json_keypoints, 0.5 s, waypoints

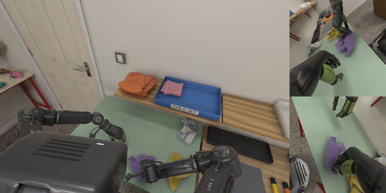R 304 -27 66, -14 -10 -99, 82 55 -17, 0, tips 14 42 125, 22 47 124, 2 53 128, -13 47 121, -28 49 109. L 405 201 103, 0 0 -100, -14 99 0, 25, tips 15 -27 124, 21 -67 125, 4 -67 125, -13 -67 122, -27 -69 109. Base. Camera 28 -136 923, 69 28 -67, 37 -93 0
{"right": {"points": [320.9, -14.9, 183.9, 296.2, -32.6, 67.4, 312.5, -21.5, 64.0], "thumb": [14.1, 42.1, 124.7], "index": [22.3, 46.6, 124.2], "middle": [2.3, 52.7, 127.5], "ring": [-12.6, 47.1, 121.2], "little": [-27.9, 48.6, 109.4]}, "left": {"points": [404.3, 200.4, 223.2, 401.3, 223.3, 103.3, 407.8, 178.5, 103.1], "thumb": [14.9, -26.7, 124.2], "index": [21.3, -66.9, 125.1], "middle": [3.7, -67.1, 124.9], "ring": [-12.6, -67.0, 121.9], "little": [-27.2, -69.3, 108.8]}, "base": [0.0, 0.0, 0.000]}

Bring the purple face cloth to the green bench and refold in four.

{"right": {"points": [309.6, -17.6, 169.3, 285.2, -36.4, 52.9, 300.9, -24.5, 49.4], "thumb": [18.1, 65.2, 114.2], "index": [19.9, 37.3, 119.9], "middle": [4.4, 42.0, 122.1], "ring": [-12.6, 47.9, 121.1]}, "left": {"points": [389.3, 98.3, 174.8, 398.2, 120.7, 55.1, 381.1, 78.4, 54.6], "thumb": [14.8, -27.3, 124.2], "index": [21.2, -66.9, 125.1], "middle": [3.7, -67.2, 124.9], "ring": [-12.7, -67.2, 122.0], "little": [-27.2, -69.5, 108.8]}, "base": [0.0, -0.1, 0.000]}
